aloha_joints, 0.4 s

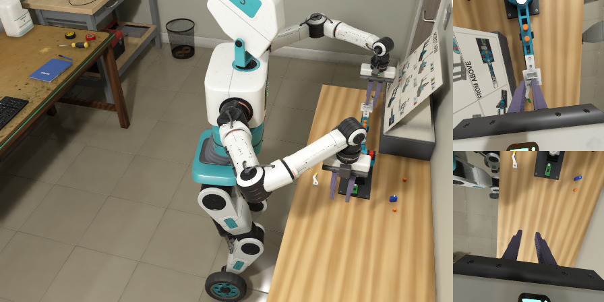R joints 109 75 -86 101 -80 110 -52, 400 -420 1064, 0 0 -100, 98 -17 0, 35. L joints 103 27 -100 68 -78 91 -60, 571 191 990, 0 1 -100, -99 16 0, 17. Torso joints 356. Base. Camera 211 -1396 2110, -12 74 -67, 99 13 -4
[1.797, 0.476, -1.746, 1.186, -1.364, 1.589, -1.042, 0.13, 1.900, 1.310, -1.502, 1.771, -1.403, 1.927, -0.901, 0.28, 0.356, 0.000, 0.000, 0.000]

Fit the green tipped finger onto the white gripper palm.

[1.787, 0.475, -1.748, 1.183, -1.369, 1.581, -1.044, 0.00, 1.899, 1.309, -1.503, 1.770, -1.403, 1.927, -0.901, 0.28, 0.356, 0.000, 0.000, 0.000]
